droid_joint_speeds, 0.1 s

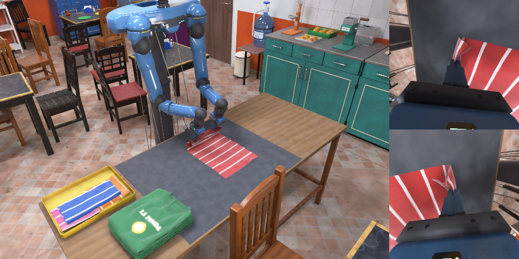R joints -16 7 90 5 -114 -73, 400 -107 875, -30 0 -95, -95 0 30, 2. L joints -21 10 87 7 -114 -68, 400 68 875, -31 0 -95, 95 0 -31, 2. Torso joints 775. Base. Camera 1590 -1090 1981, -64 53 -56, 66 75 -3

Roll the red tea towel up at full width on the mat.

[0.03, 0.17, -0.38, 0.04, -0.03, -0.02, 0.99, 0.06, 0.16, -0.38, 0.09, -0.01, -0.05, 1.00, 0.000, 0.000, 0.000, 0.00]
